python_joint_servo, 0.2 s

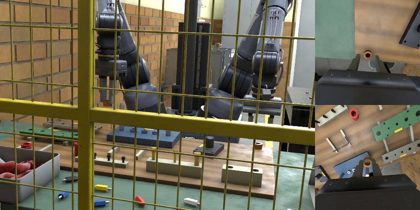R joints -13 22 3 97 -22 68 46, 446 -156 146, 0 0 -100, -34 -94 0, 25. L joints 5 10 -8 123 -25 46 4, 342 303 52, 0 0 -100, 0 -100 0, 44. Torso joints 480. Base. Camera 1566 296 376, -95 -25 -20, -26 96 4
right.servo_j([-0.235, 0.382, 0.050, 1.696, -0.387, 1.190, 0.800])
right.gripper.move(0.025)
left.servo_j([0.088, 0.168, -0.145, 2.138, -0.440, 0.805, 0.073])
left.gripper.move(0.044)
torso.move(0.480)
base.move(0.000, 0.000, 0.000)

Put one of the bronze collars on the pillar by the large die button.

right.servo_j([-0.260, 0.314, 0.097, 1.747, -0.384, 1.231, 0.698])
right.gripper.move(0.000)
